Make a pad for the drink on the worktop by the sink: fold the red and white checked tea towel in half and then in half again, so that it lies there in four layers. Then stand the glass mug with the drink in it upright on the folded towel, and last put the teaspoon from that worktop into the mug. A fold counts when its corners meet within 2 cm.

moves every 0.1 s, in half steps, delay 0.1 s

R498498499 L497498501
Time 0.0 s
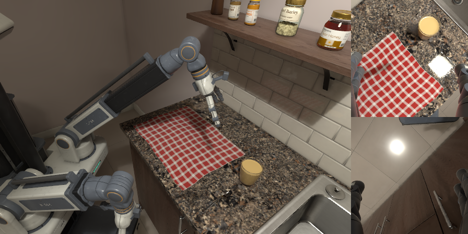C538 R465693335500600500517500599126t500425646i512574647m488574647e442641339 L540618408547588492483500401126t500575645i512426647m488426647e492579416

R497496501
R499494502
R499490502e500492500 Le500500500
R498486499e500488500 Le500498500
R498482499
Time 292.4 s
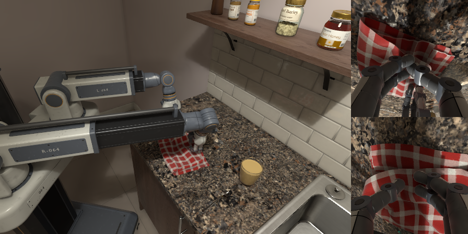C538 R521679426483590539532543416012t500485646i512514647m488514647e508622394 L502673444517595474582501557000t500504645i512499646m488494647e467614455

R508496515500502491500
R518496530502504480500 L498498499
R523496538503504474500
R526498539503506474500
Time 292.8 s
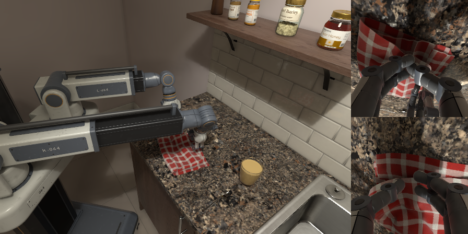C538 R525679431494591541535540415012t500485646i512514647m488514647e505621398 L502673444517595474582501557000t500504645i512499646m488494647e467614455

R523500538502506476500
R518504530503506479500
R510510519
R504516509501500494500
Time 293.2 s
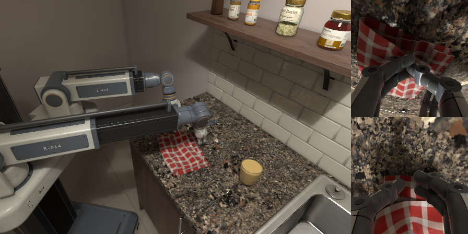C538 R530680438508591542537536414012t500485646i512514647m488514647e501623403 L502673444517595474582501557000t500504645i512499646m488494647e467614455

R503520504
R499518502
R498510499
hold
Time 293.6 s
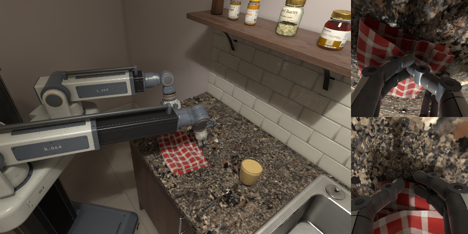C538 R530684439509590542538536415011t500485646i512514647m488512646e501626404 L502673444517595474582501557000t500504645i512499646m488494647e467614455

hold
Rm500503501
L500498500
Rm500504501 L507504504507506504500
Rm500504502 L517508507513512505500
Rm500505502 L521510507515514506500
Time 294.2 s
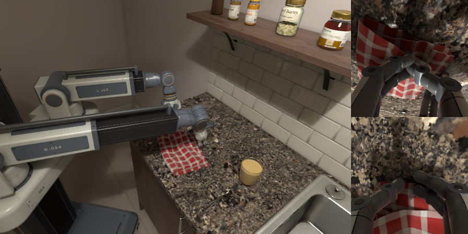C538 R530684439509590542538536415011t500485646i512514647m488512646e501626404 L503674445515596477584501555000t500504645i512499646m488494647e470614454

L520512509517516507500
L518512510517516507500
Rm500506502 L519512508517516507500
L519512508517516507500
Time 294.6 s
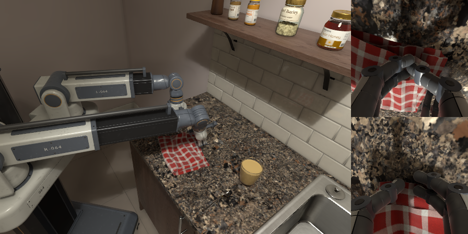C538 R530684439509590542538536415011t500485646i512514647m488512646e501626404 L507677447508599487590499545000t500504645i512499646m488494647e479616451

L517512507515516506500
Rm500507503 L515512506514516508500
L513512505512514507500
L510506503510508503500
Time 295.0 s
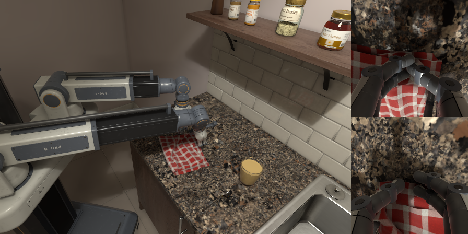C538 R530684439509590542538536415011t500485646i512514647m488513646e501626404 L511680450501600498594500533000t500504645i512499646m488494647e486618448

R498502499m500507503 L502500501
Rm500508503 L498498499500500500500
hold
R498500499 L499496502498498499500
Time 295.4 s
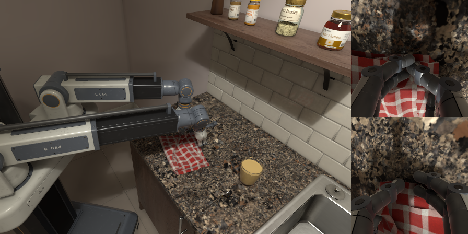C538 R530684439509590542538536415011t500485646i512514647m488513646e501626404 L512681450500600500595500531000t500504645i512499646m488494647e487618447

R499490497 L498494504491492495500
R499480497m500508503 L498492508482484490500
R497474496m500506501 L496490511477480488500
R491472495502500501500m500498499 L495488513475478487500
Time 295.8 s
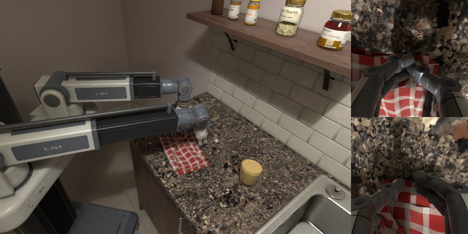C538 R530681439509590542538536415015t500485646i512514647m488519649e501623404 L512680451505600492592499539000t500504645i512499646m488494647e483618453

R476478494506500501500m500495498 L496490511477480488500
R463486493511500501500m500494498 L497492510478484490500
R456492492512498502500 L497494510480486491500
R454494493514498503500 L495494509481486494500
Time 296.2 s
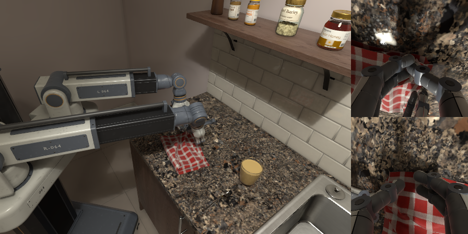C538 R525678438508588547538540417013t500485646i512514647m488515647e496622399 L512678453515596476586499551000t500504645i512499646m488494647e478619462

R455496494511498504500 L496492507481486494500
R460500494511500504500 L498492508481488492500
R472506496508500502500 L497496505489492494500
R485512499
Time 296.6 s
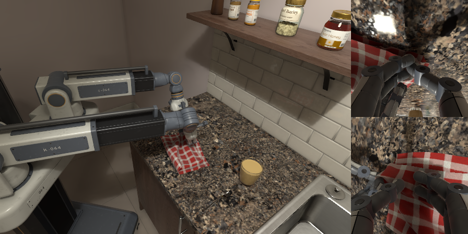C538 R516678437506584554537549421012t500485646i512514647m488514647e489625395 L512677455523591465580503559000t500504645i512499646m488494647e474620468

R495514502 L498496499498500499500
R496514503 L498496499
R497514501
R497514501
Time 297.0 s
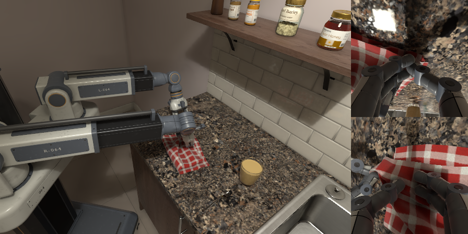C538 R515681437506584555537549421012t500485646i512514647m488514647e488628395 L512677455523590464580503560000t500504645i512499646m488494647e474620468

R498508499
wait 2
R497500501m500502501
hold
R502500501m500503501
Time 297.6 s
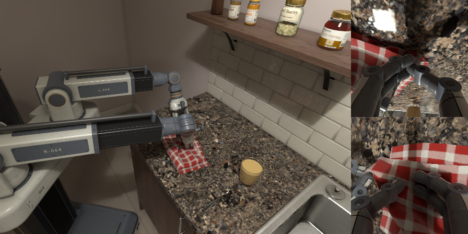C538 R515683437506584554537549421011t500485646i512514647m488512646e488629395 L512677455523591464580503560000t500504645i512499646m488494647e474620468

R508500502
R514500503m500504501 L501498498
R514500503
R514500503m500505502
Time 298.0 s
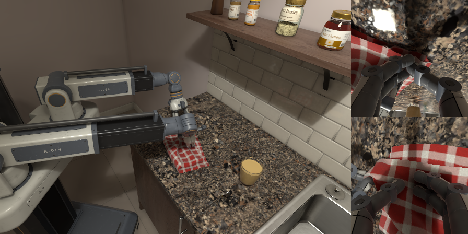C538 R518683438505584554537549421011t500485646i512514647m488511645e491629396 L512677455523591464580503560000t500504645i512499646m488494647e474620468

R514500503m500506502
R514498503 L501498498
R515498501m500507503
R515500501m500507503 L501496498
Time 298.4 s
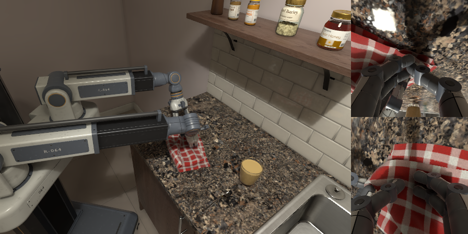C538 R521683439505584554537549421011t500485646i512514647m488512646e494629397 L512678454523591464580503560000t500504645i512499646m488494647e474620468

R512500502m500507503
R508500502
Rm500508503 L500498500
hold
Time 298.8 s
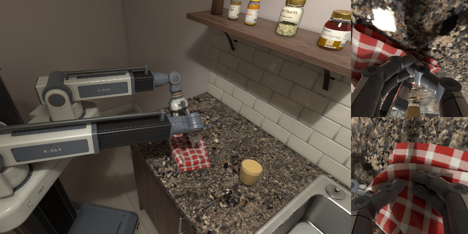C538 R523683439505584554537549421011t500485646i512514647m488512646e496629397 L512677454523591464580503560000t500504645i512499646m488494647e475620468

hold
Rm500508503 L498498499
hold
R500490496m500509502
R498476492
R492466489
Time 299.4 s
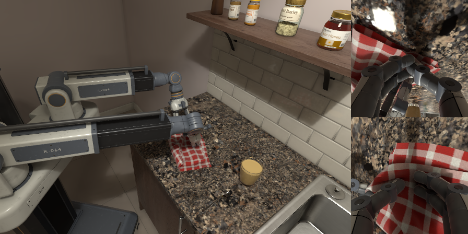C538 R523682439506584554537549421013t500485646i512514647m488517648e496627397 L512678454523591464580503560000t500504645i512499646m488494647e475620468

R484460487499502497500m500499500 L498496499499500502500
R465464485497506496500m500494499 L498496499495502504500
R445472484495512493500m500494498 L498498499491506509500
R433476484493516492500 L500498500490506510500
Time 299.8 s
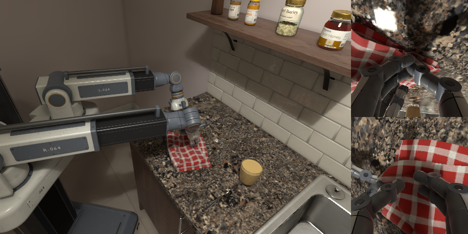C538 R518675436509584553535547419014t500485646i512514647m488518648e486621395 L512677454521590462581506559000t500504645i512499646m488494647e477620470

R430478487493516492500m500498499 L499498502490506510500
R433486498493518492500m500499500 L500500500491506509500
R438492514491520491500 L503502495489506508500
R451500535491520491500 L505506491492506507500
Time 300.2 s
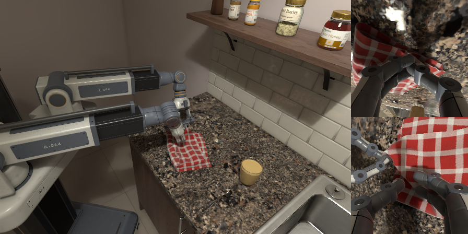C538 R504672434521586546527540413012t500485646i512514647m488515647e465618397 L513678454512588454583516554000t500504645i512499646m488494647e483622474

R464508549491518491500 L507508490494504506500
R472514555491518491500 L508508489495502504500
R475514555491516491500 L508508489495502502500
R477514547493514492500 L505508491497502501500
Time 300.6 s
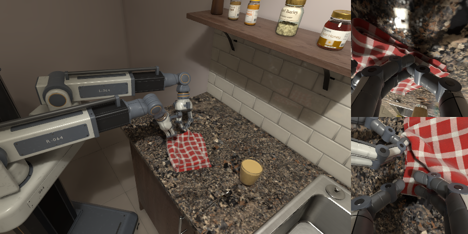C538 R497674445533587537517533407012t500485646i512514647m488514647e454620410 L515680452507586450583522551000t500504645i512499646m488494647e487625474

R483516536497512494500 L504506493497502501500
R490516522497508496500
R496518511
R500520504
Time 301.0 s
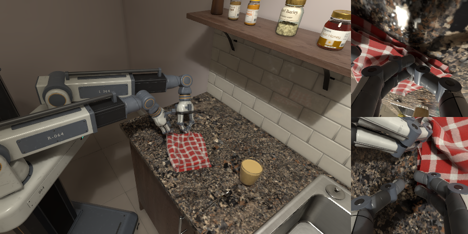C538 R494678451539587531511529405012t500485646i512514647m488514647e451623417 L515681451506585448584524549000t500504645i512499646m488494647e488626474

R502520501
R504518502 L499498497
R504518502
R500512500
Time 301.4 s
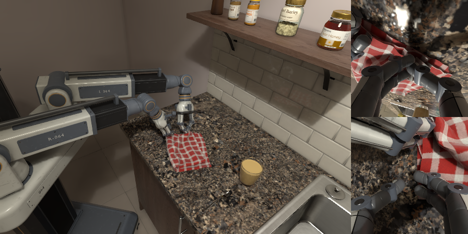C538 R495683452539587531511529405012t500485646i512514647m488514647e452627418 L515681451506585448584524549000t500504645i512499646m488494647e488626474

R498504499
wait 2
Rm500504502
L500500500
Rm500505502 L502506501
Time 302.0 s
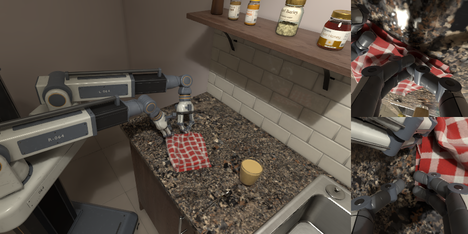C538 R495684452539587531511529405011t500485646i512514647m488512645e452627418 L515681451506585448584524549000t500504645i512499646m488494647e488626474

L504512500
Rm500506503 L503512499
L500508500
Rm500507503
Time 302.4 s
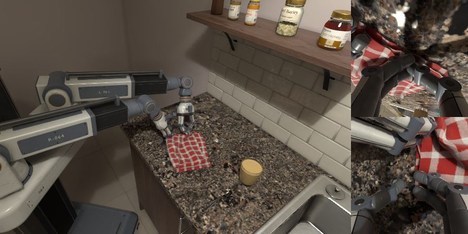C538 R495683452539587531511529405011t500485646i512514647m488512646e452627418 L516684451506585448584524549000t500504645i512499646m488494647e489628474

L500500500
hold
Rm500507503
Rm500508503 L501500498
L506500501
L512500502
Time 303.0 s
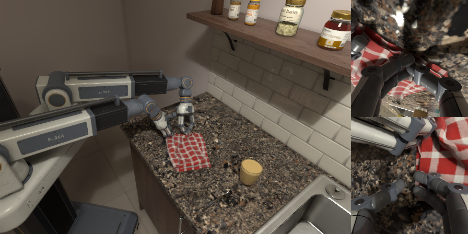C538 R495683452539587531511529405011t500485646i512514647m488512646e452627418 L516684451506585448584524549000t500504645i512499646m488494647e490628474

Rm500509503 L515500501
L515500501
L517500502
Rm500509503 L517500502
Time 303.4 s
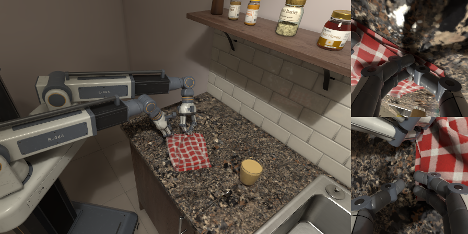C538 R495683452539587531512529405011t500485646i512514647m488513646e452627418 L519684452506585448584524549000t500504645i512498646m488494647e493628475

Rm500510503 L515500501
L516500500
L518500501
Rm500510503 L515500501
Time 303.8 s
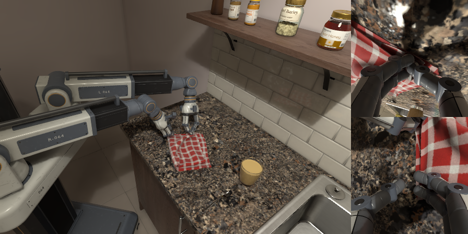C538 R495683453539587531512529405011t500485646i512514647m488513646e452627418 L523684452506585448584524549000t500504645i512498646m488494647e496629476

Rm500510503 L509500500500500500500
hold
Rm500510503
hold
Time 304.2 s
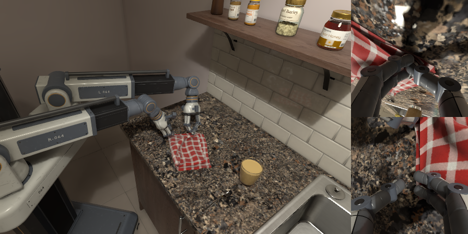C538 R495683453540586531512529405012t500485646i512514647m488514646e452627418 L524684453505585448584525549000t500504645i512498647m488493647e497629476

L501496498
L496490498
Rm500511503 L488484498
L477486496
L473492495
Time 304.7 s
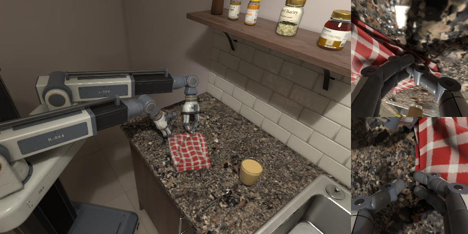C538 R495683453539587531512529405012t500485646i512514647m488514646e452627418 L521682452506585448584524549000t500504645i512498646m488493647e494627476

L475500496
L480504496
L489510496
L498512499
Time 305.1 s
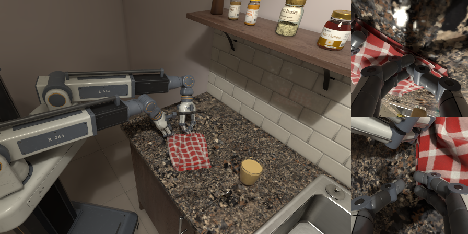C538 R495683453539587531512529405012t500485646i512514647m488514646e452627418 L517683452506585448584524549000t500504645i512498646m488493647e490628475

L506506501
L512500502
L515500501
L517500502
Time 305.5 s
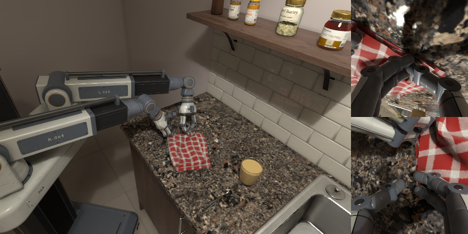C538 R495683453539586531512529405012t500485646i512514647m488514646e452627418 L519684452506585448584524549000t500504645i512498646m488493647e493629475

Rm500511504 L517500502
L517500502
L518500501
L515500501
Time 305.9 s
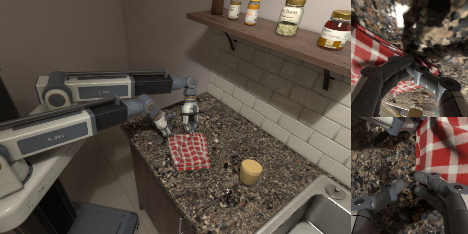C538 R495683453539586531512529405012t500485646i512514647m488514647e452627418 L523684453506585448584524549000t500504645i512498646m488493647e496629476

L509500500
hold
hold
R497492496 L501496498503500499500
R496478495 L498490499504502500500
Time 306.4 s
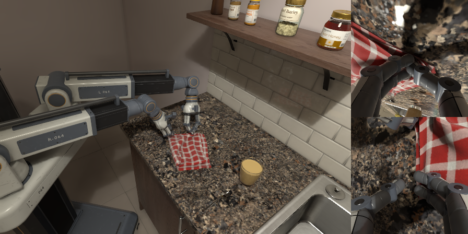C538 R495683453539586531512529405012t500485646i512514647m488515647e452626418 L524684453506585448584524549000t500504645i512498646m488493647e497628476

R496470491502500501500 L496488500505502498500
R500466484504498502500m500497499 L494488499505504498500t500491496i500507497m500508497
R511466467505496507500m500492497 L495490497510506499500t500495497i500505498m500505498
R523470453508494511500m500491497 L496494498513508500500
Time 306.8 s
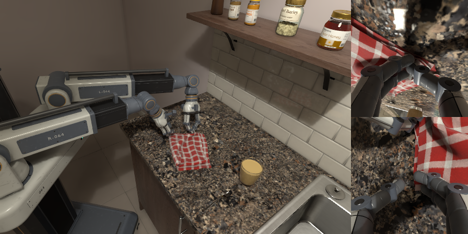C538 R495677450538587533512530405016t500485646i512514647m488522650e453621413 L523682453505587452585522548000t500504645i512498647m488493647e496625474

R530472446511492513500 L499496497514508499500
R533474443510492515500m500497499 L501496498516508500500
R539478449508490515500m500498499 L499496497519510499500
R547482455508490515500 L499498497522514498500
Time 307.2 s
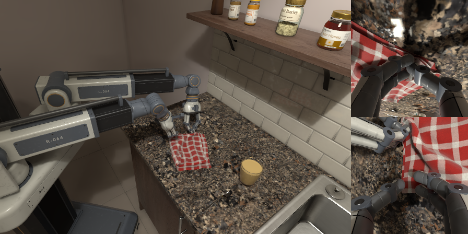C538 R502672439526588540513538409012t500485646i512514647m488515647e466617401 L523682453502592462588516545000t500504645i512498647m488493647e498623469

R557490463505490516500 L499498497526516498500
R564496471501488519500 L500498496530516500500
R567498477501488519500 L501498494530516498500
R567502482501490519500 L500498496529516497500
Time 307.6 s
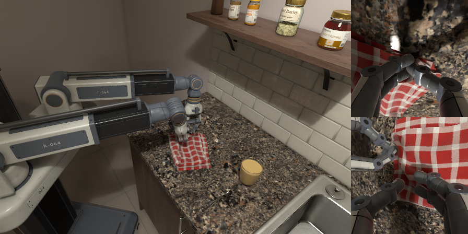C538 R514670432511589545516543411012t500485646i512514647m488514646e487615395 L523682453500598481593508537000t500504645i512498647m488493647e499620459

R559508489500492512500 L499498497523514499500
R550514496500496504500 L499498497516508500500
R538516500 L498500499509504500500
R531516501 L496500498507504499500
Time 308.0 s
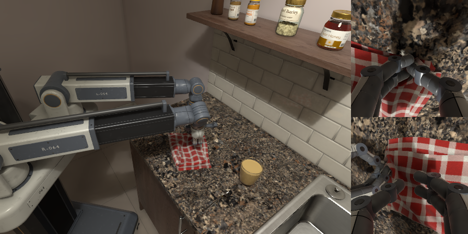C538 R527673430502589545517544412012t500485646i512514647m488514646e503618395 L524683453499600496596502529000t500504645i512498647m488493647e499620452

R518508501
hold
hold
hold
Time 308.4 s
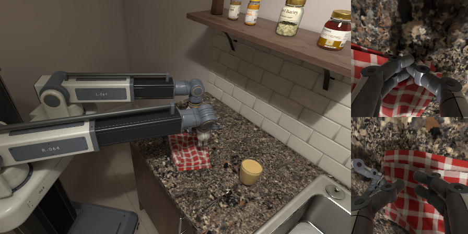C538 R530675431502589545516544412012t500485646i512514647m488514646e505619395 L524683453500600498596501528000t500504645i512498647m488493647e499620451

L496504498
L495508497
L495508497
L496506498
